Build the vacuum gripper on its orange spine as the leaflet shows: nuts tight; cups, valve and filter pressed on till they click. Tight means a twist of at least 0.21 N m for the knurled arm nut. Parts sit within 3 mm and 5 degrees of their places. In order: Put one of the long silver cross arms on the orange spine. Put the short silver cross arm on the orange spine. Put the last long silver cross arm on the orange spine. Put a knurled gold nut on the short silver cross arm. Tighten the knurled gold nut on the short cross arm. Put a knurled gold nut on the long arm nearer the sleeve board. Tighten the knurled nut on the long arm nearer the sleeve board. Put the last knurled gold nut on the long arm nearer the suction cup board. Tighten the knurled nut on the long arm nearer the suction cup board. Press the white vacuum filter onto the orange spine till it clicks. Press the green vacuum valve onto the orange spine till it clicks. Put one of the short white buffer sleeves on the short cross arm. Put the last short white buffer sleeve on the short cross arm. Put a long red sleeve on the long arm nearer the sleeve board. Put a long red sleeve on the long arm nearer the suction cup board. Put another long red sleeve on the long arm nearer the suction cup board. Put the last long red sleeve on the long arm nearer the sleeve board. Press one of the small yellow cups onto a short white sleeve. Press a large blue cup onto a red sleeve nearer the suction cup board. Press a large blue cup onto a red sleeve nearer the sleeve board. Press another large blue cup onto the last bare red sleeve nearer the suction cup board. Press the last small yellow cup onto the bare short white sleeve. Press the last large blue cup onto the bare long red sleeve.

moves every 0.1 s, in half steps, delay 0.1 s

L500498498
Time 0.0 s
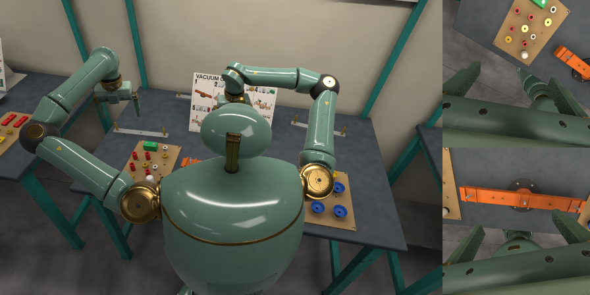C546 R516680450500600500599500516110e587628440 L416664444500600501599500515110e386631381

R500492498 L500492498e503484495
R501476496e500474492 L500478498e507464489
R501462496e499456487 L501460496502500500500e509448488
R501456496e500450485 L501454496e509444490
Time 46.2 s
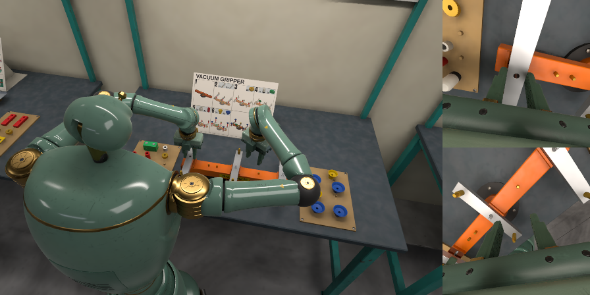C546 R538709433500600500573500432045e563663365 L474725450500600500598500482030e403654449

L499524498
L499522498
L499516498
L499508498
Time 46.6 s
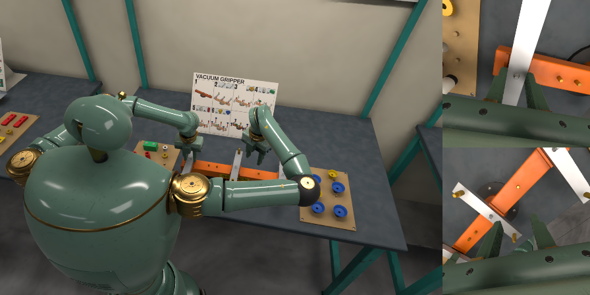C546 R538709433500600500573500432045e563663365 L474730450500600500598500482030e403658449

L500502498
hold
hold
L500498498500500500515
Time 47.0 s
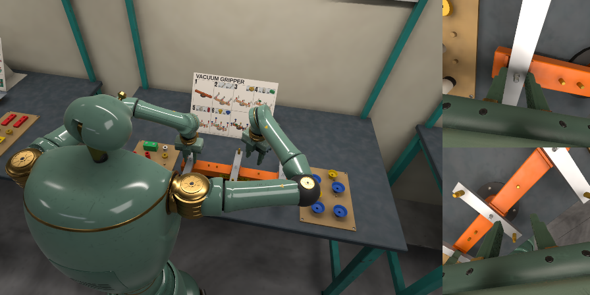C546 R538709433500600500573500432045e563663365 L474732450500600500598500482030e403659449

hold
hold
L498500500
hold
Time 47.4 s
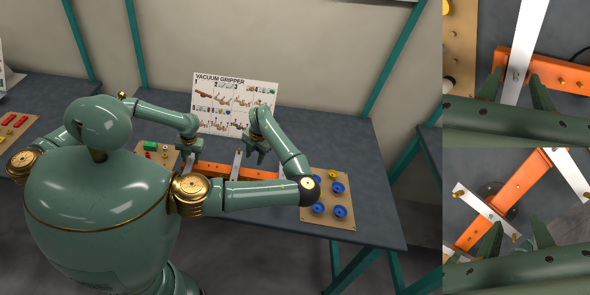C546 R538708433500600500573500432045e563663365 L474732450500600500598500482045e404659449

hold
hold
R471504509 L489470501
R443510522 L474442504
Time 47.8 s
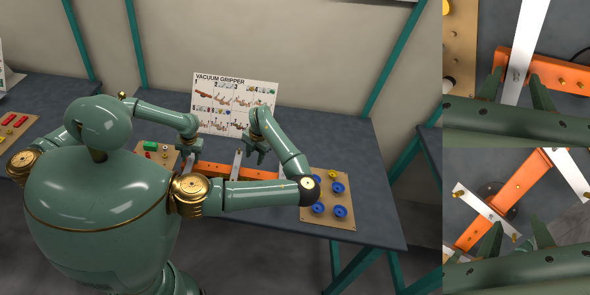C546 R538709433500600500573500431045e563663365 L474731449500600500598500482045e403659449

R419516533 L444438508
R406518538500498500500 L417448510
R399518540 L400458511
R401518540500498500500 L391470513
